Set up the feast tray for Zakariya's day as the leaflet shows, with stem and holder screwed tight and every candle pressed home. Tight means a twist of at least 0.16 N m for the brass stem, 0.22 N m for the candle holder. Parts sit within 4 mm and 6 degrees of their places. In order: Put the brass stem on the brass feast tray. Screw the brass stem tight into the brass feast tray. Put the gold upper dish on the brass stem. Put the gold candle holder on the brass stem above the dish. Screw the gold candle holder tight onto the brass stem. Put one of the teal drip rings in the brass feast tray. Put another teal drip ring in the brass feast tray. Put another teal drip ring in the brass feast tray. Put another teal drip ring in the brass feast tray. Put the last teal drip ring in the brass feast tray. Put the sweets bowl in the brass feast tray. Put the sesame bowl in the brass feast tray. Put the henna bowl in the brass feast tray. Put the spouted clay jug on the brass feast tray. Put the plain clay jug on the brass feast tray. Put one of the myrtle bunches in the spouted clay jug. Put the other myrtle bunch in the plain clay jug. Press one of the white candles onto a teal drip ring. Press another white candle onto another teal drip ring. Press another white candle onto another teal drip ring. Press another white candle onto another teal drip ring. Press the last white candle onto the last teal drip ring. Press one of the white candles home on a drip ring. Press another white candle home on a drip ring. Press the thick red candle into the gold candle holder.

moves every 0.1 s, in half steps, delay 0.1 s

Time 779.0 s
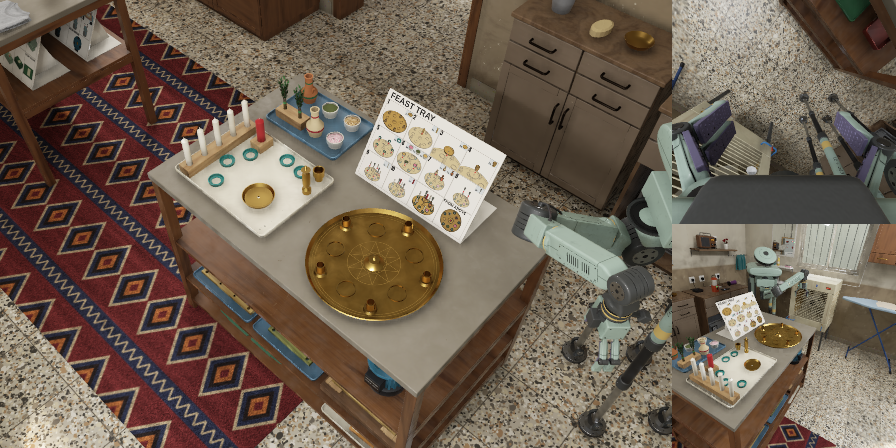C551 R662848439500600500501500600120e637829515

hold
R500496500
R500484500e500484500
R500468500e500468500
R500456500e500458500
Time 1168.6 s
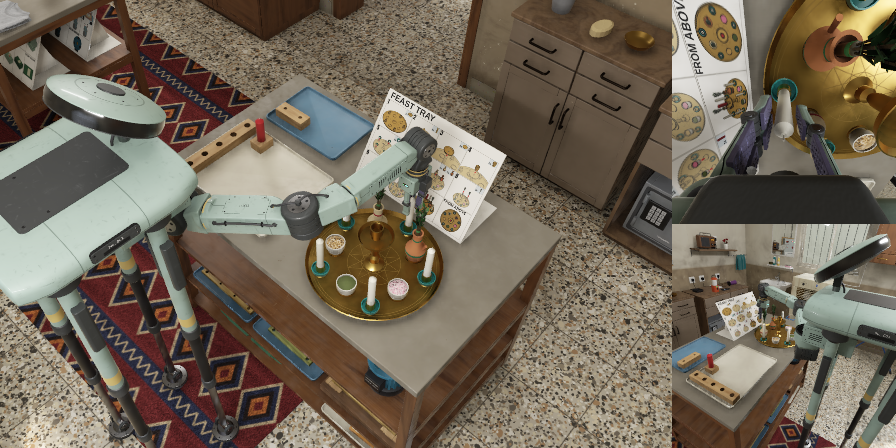C551 R565863559500600500434500424031e490816510

R498496500
R498482500
R500460500
R500432500
R500410500
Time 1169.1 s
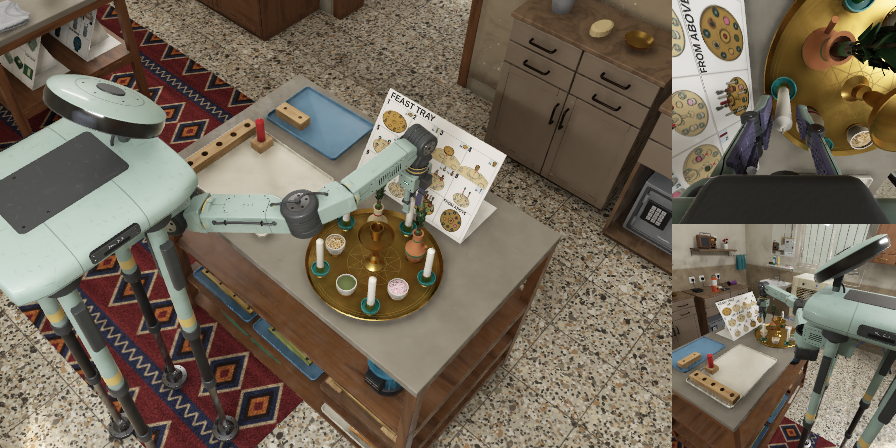C551 R565859559500600500434500424031e490814511

R496398494
R493398485500496500500
R485412465498492500500
R474428444498488500500
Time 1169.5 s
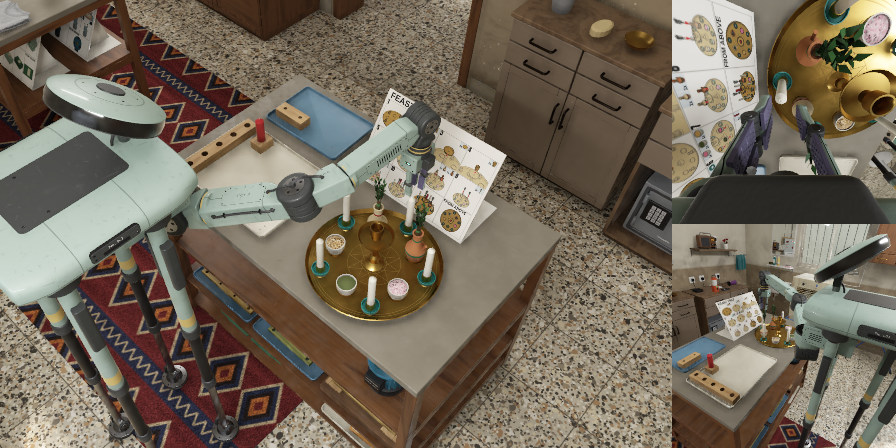C551 R564838557500600500435500424031e488804516

R466448421500486500500
R461466409500482502500
R459486406500482502500
R458498404500480502500
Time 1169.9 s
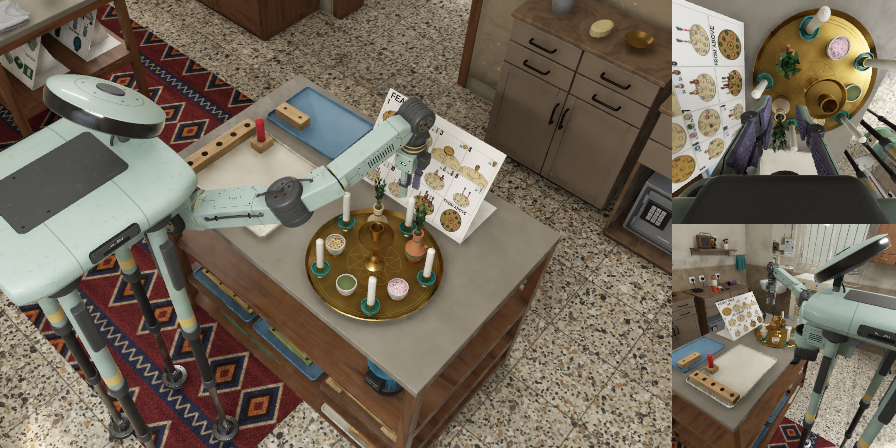C551 R557826542500600500444500417031e482799504

R456506404500480502500
R458508402500480502500
R458514402500480502500
R458518404500482502500
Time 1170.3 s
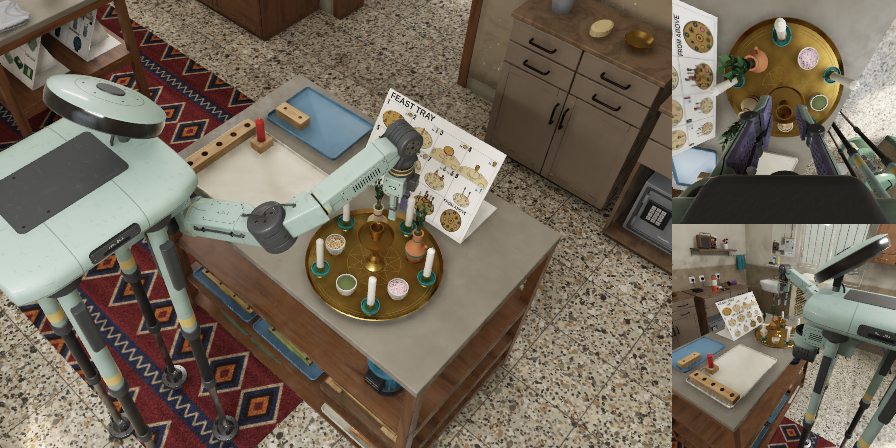C551 R548827522500600500457500410031e473799485

R459522406500482502500
R459528406500482500500
R463538417500484500500e443510441
R468546427500486502500e444502453
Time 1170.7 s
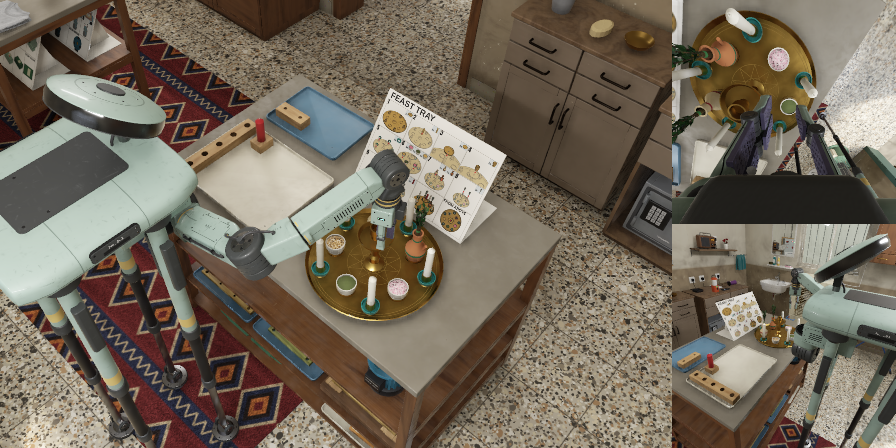C551 R539831502500600500469500405031e462803469

R480550454500492502500e463510467
R488552475
R495540492
R498524498
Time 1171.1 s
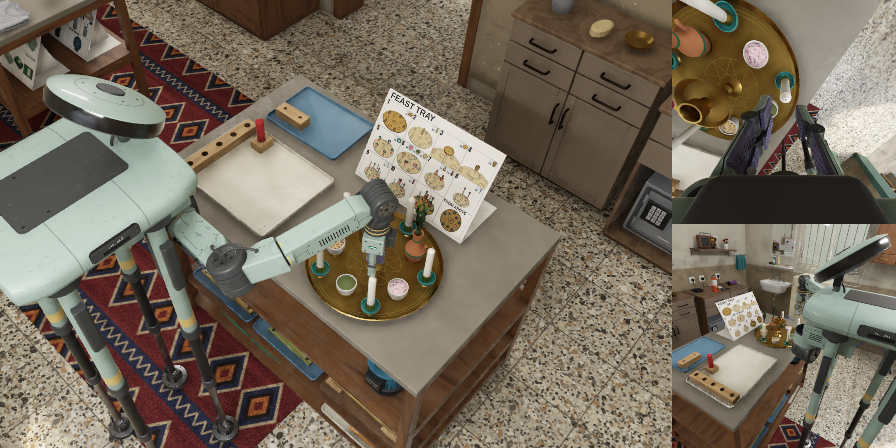C551 R534842491500600500476500403031e453806461

R500512500
hold
hold
hold
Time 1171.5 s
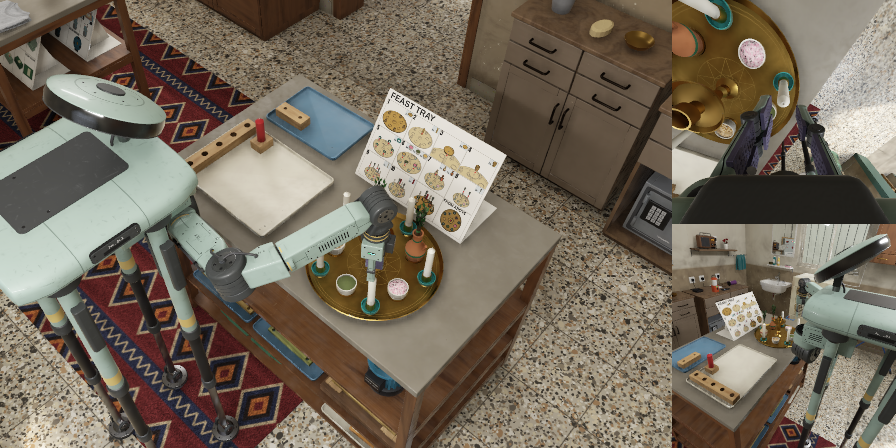C551 R534845490500600500476500403031e452808460

R502514500
R502532500
R502552500
R500560500
